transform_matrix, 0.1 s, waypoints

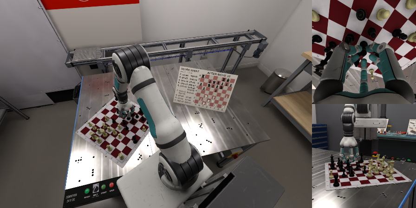R 588 -16 69, 0 0 -100, 100 -9 0, 29, tips 0 -22 146, 22 -7 146, 13 18 147, -14 18 146, -21 -7 146. Base. Camera 5 143 902, 50 -36 -79, -58 -81 0
matrix: 0.092 0.996 -0.002 0.588 0.996 -0.092 -0.001 -0.016 -0.001 -0.002 -1.000 0.069; gripper: 0.029; thumb: 0.000 -0.022 0.146; index: 0.022 -0.007 0.146; middle: 0.013 0.018 0.147; ring: -0.014 0.018 0.146; little: -0.021 -0.007 0.146
base: 0.000 0.000 0.000

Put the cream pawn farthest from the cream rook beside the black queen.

matrix: 0.092 0.996 -0.002 0.602 0.996 -0.092 -0.001 -0.023 -0.001 -0.002 -1.000 0.103; gripper: 0.023; thumb: 0.000 -0.019 0.145; index: 0.017 -0.005 0.144; middle: 0.009 0.013 0.145; ring: -0.011 0.014 0.144; little: -0.016 -0.005 0.144
